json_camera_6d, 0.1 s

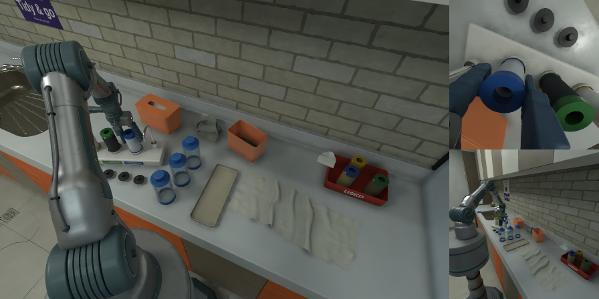R -440 -45 1062, -1 65 76, -100 3 -4, 57. Base. Camera 901, 1 -65 -76
{"arm": {"position": [-0.440, -0.045, 1.062], "rotation": [0.046, 0.759, -0.649, -0.999, 0.029, -0.037], "gripper": 0.057}, "base": [0.000, 0.000, 0.000]}

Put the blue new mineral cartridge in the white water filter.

{"arm": {"position": [-0.441, -0.044, 1.064], "rotation": [0.046, 0.759, -0.650, -0.999, 0.030, -0.036], "gripper": 0.072}, "base": [0.000, 0.000, 0.000]}
